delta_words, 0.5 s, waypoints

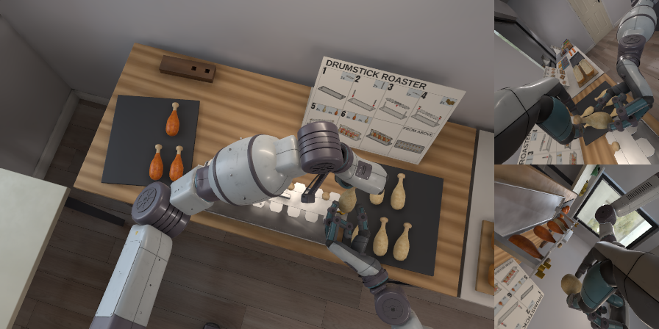R 265 963 156, 11 -6 99, -99 0 11, 26, tips 22 26 153, 22 87 155, 9 56 79. L 272 887 209, 10 98 14, -96 7 26, 8, tips 22 -37 153, 24 -76 155, 9 -54 83. Base. Camera 1216, 0 96 28, 100 0 0

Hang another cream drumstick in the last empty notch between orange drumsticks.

R right 17 down 17 near 56 tipnear 8 cw 1 tipleft 1 open 9t500494500i499508499m499498513 L left 15 away 9 tipaway 1 close 8t501497500i500505499m500499496
